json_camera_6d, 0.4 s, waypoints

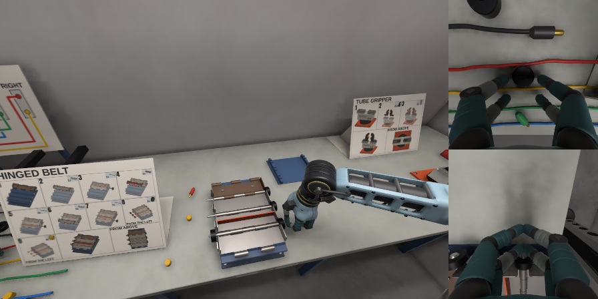R 229 235 532, 0 76 66, 17 65 -74, 0, tips 19 -5 130, 19 6 131, -19 6 131, -19 -5 131. L -723 334 477, 0 75 66, 99 -11 12, 43, tips 18 29 131, 19 -30 131, -19 -29 131, -19 29 131. Base. Camera 590, 0 -75 -66
{"right": {"position": [0.229, 0.235, 0.532], "rotation": [0.986, -0.110, 0.129, 0.169, 0.646, -0.744], "gripper": 0.000, "thumb": [0.019, -0.005, 0.130], "index": [0.019, 0.006, 0.131], "middle": [-0.019, 0.006, 0.131], "ring": [-0.019, -0.005, 0.131]}, "left": {"position": [-0.723, 0.334, 0.477], "rotation": [-0.161, -0.650, 0.743, 0.987, -0.106, 0.122], "gripper": 0.043, "thumb": [0.018, 0.029, 0.131], "index": [0.019, -0.030, 0.131], "middle": [-0.019, -0.029, 0.131], "ring": [-0.019, 0.029, 0.131]}, "base": [0.000, 0.000, 0.000]}

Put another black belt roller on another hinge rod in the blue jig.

{"right": {"position": [0.229, 0.235, 0.532], "rotation": [0.986, -0.108, 0.130, 0.169, 0.646, -0.744], "gripper": 0.000, "thumb": [0.019, 0.002, 0.127], "index": [0.019, -0.006, 0.125], "middle": [-0.019, -0.006, 0.124], "ring": [-0.019, 0.007, 0.125]}, "left": {"position": [-0.722, 0.339, 0.481], "rotation": [-0.161, -0.651, 0.742, 0.987, -0.105, 0.123], "gripper": 0.016, "thumb": [0.018, 0.021, 0.130], "index": [0.019, -0.020, 0.130], "middle": [-0.019, -0.020, 0.130], "ring": [-0.019, 0.020, 0.130]}, "base": [0.000, 0.000, 0.000]}
